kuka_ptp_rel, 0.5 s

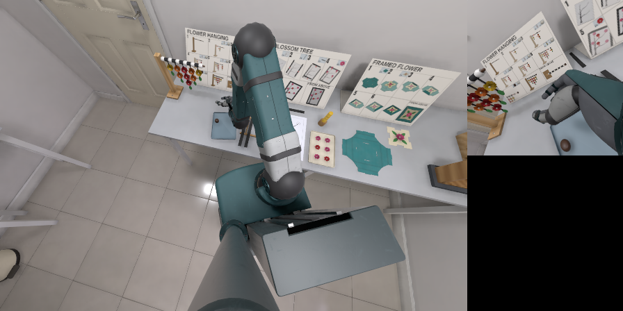R joints -7 49 130 -64 90, 593 98 143, 65 68 -34, 63 -73 -26, 19, tips 15 23 124, 15 71 126, 7 43 74. Torso joints 670. Base. Camera -5 161 836, 35 -8 -93, -22 -97 0

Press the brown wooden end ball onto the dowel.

PTP_REL {A1 -1.16, A2 3.90, A3 1.23, A4 5.15, A5 -30.91}
GRIP(18.9)
